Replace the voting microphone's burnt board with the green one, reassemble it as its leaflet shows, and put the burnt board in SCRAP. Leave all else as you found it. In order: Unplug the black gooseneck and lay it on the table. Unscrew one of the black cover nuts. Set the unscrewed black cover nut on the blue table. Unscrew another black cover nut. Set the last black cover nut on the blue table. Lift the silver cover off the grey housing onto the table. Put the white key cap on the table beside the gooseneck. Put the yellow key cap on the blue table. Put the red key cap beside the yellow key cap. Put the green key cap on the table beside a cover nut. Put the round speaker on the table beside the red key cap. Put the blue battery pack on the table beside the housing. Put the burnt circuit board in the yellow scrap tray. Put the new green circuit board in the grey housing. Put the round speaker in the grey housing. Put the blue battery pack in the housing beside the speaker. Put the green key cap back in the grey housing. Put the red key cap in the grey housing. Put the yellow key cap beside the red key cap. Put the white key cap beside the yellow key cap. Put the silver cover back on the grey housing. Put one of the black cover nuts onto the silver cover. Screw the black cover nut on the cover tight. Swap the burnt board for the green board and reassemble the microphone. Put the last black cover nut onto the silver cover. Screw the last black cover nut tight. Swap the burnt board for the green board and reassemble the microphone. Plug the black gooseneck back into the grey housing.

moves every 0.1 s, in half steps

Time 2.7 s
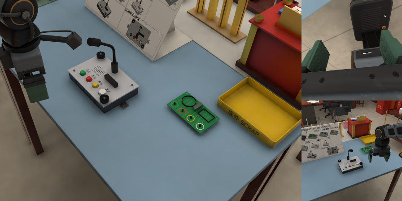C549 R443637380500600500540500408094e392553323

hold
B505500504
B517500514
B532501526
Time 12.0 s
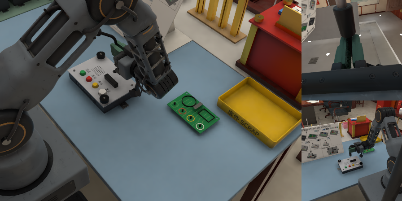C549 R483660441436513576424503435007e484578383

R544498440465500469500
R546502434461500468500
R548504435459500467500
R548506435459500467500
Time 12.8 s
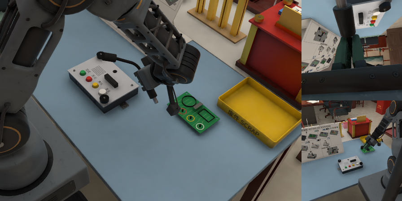C549 R504663411460578548424502435007e471562365

R550510431459500467500
R550512431459500467500
R550514431459502467500
R552518432459502467500
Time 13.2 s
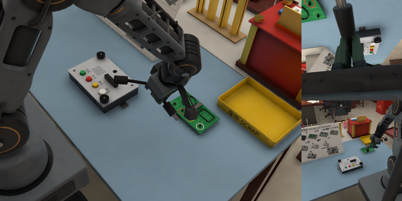C549 R515665396482596522424501435007e467559363

R544530440464500471500
R536544451472500477500
R520562471484500485500
R505574491
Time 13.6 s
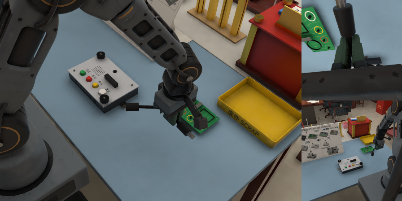C549 R522675386499600502424501435007e471561364

R500578500
R499576502
R500562500
R500544500
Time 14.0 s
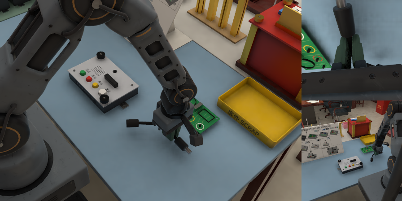C549 R522691386499600502424500435007e481569369

R498530499
R498520499
R500510500
R500504500
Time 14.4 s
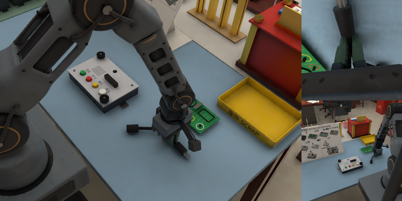C549 R522695386500600501424501435007e484572370

hold
hold
R500504500501500503527
hold
hold
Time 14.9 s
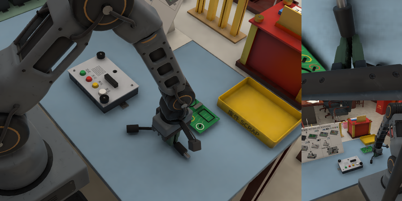C549 R522695386500600501424500435011e484572370

hold
hold
hold
hold
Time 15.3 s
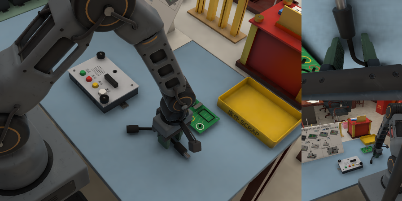C549 R522696386499600502424500435034e484572370

hold
R500488500
R500470500
R498452499
